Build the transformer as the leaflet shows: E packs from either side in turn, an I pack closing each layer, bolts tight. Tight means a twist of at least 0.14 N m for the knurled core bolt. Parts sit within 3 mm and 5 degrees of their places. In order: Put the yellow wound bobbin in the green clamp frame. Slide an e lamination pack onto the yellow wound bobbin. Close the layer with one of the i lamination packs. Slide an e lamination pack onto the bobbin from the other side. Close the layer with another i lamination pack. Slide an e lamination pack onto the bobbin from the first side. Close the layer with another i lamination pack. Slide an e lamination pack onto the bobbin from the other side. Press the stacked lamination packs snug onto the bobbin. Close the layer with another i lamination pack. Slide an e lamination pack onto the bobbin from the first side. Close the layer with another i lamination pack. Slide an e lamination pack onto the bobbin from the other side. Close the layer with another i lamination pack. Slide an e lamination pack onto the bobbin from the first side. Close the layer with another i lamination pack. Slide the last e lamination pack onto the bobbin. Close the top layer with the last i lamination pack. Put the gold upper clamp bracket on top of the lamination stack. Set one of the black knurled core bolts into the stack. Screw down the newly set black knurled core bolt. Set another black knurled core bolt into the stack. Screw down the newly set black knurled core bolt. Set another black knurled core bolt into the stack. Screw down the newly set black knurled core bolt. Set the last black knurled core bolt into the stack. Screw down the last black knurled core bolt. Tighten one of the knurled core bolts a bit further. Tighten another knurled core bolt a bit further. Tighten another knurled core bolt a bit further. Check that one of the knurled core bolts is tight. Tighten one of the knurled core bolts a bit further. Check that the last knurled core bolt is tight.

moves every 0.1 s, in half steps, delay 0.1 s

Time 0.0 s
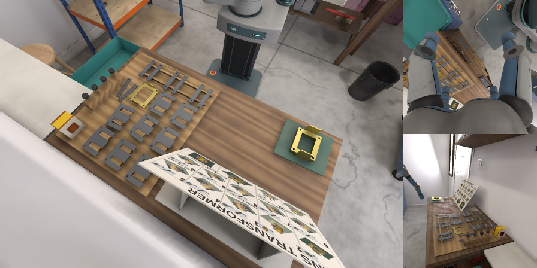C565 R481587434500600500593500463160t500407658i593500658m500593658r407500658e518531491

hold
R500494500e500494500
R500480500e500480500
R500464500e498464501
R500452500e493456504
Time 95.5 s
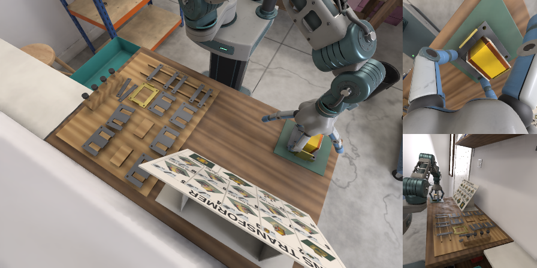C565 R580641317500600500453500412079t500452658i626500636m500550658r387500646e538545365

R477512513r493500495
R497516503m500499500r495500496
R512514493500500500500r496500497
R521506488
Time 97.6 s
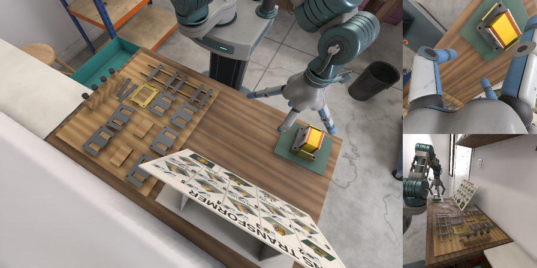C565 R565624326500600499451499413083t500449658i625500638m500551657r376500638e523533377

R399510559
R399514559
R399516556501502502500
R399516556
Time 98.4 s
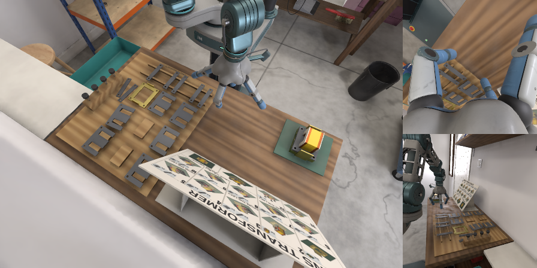C565 R521630351500600500450500413083t500449658i625500638m500551657r376500638e495522401

R408526551500502500500
R422526543
R438526535501502502500
R459522523
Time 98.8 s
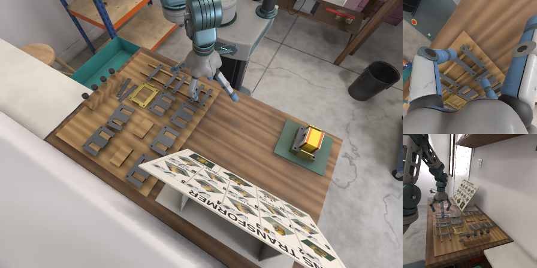C565 R502636361501600500449500414083t500449658i625500638m500551657r376500638e486520411

R476514512
R490506503
R497502500
hold
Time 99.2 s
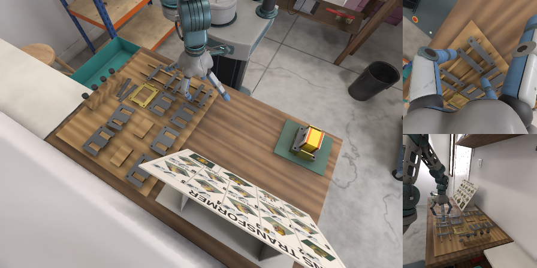C565 R498638364500600500448500414083t500449658i625500638m500551657r376500638e485520411

hold
R501508502
R503516500
R504524499
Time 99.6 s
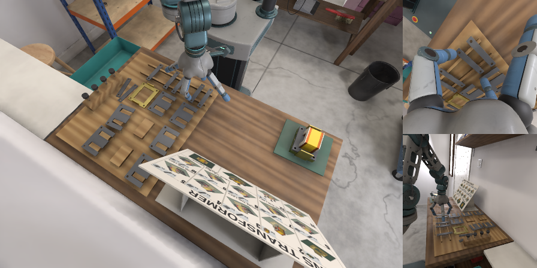C565 R498639364500600500448500414083t500449658i625500638m500551657r376500638e485521411

R503528497e505512481
R500524500e503510487
R498514501e499506493
R500506500e500500497
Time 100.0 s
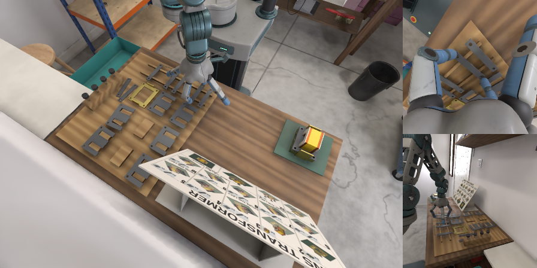C565 R498645364500600500448500414083t500449658i625500638m500551657r376500638e486523407

Re499500498
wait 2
Rt500512500m500488500
hold
R500502500t500512500m500488500
R500504500t500501500m500499500
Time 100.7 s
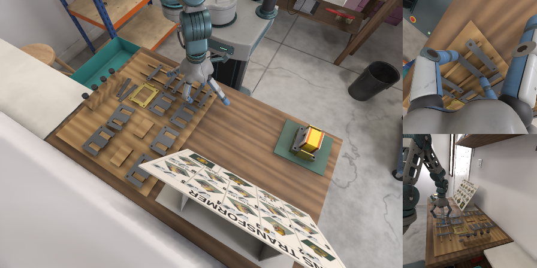C565 R498644364500600500448500414072t500455658i625500638m500546657r376500638e486523407

R500504500t500506498i498500502m500490498r501500501
Rt500512496i495500505m500482495r505500504
Rt500516495i493500506m500476493r507500506
Ri493500506r507500506
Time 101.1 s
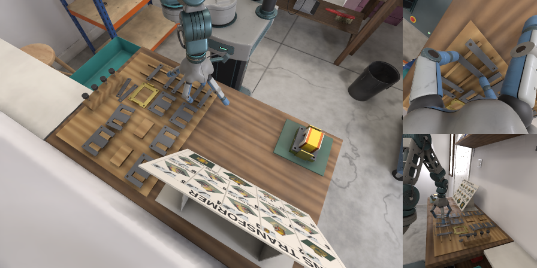C565 R498644364500600500448500414072t500455658i622500640m500546658r379500640e486523407

Ri493500505r507500505
R500498500i493500505r507500505
R500494500i493500505r507500505
R506482498i493500505r507500505
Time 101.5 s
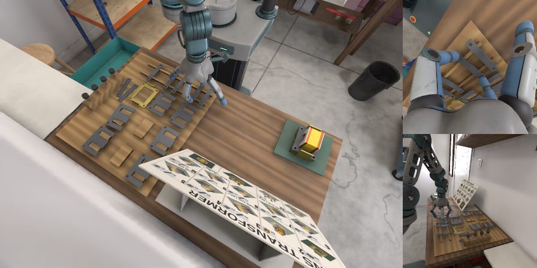C565 R498644364500600500448500414072t500456657i613500647m500547658r387500647e486523407

R515468493i493500505r507500505
R535458479i493500504r507500504
R561456464
R583458450500498500500
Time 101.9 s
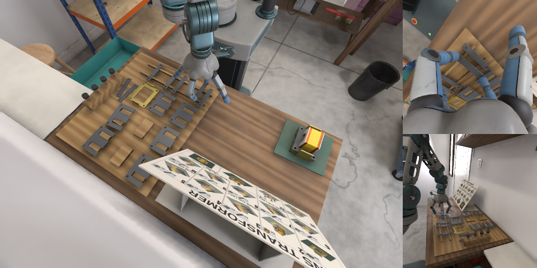C565 R504637361500600500448500414072t500456657i605500652m500547658r395500652e486521410

R597466445i496500502r504500502
R603472443i495500502r505500502
R606476440500498500500
R606480440i496500502r504500502
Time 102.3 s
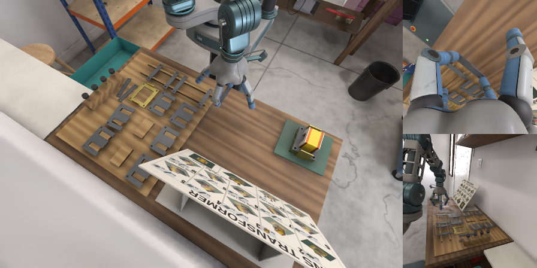C565 R525630349500600500449500414072t500456657i600500655m500547658r400500655e495522401

R606480443
R604480444499498498500
R604480444
R606482443
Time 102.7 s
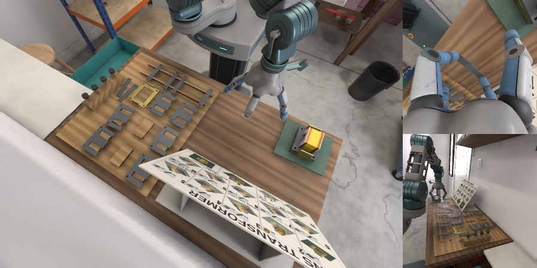C565 R548625336500600501450501413072t500456657i597500656m500547658r403500656e508526389

R606484440e571536445
R606486440498498501500
R604488441
R607492442499498498500
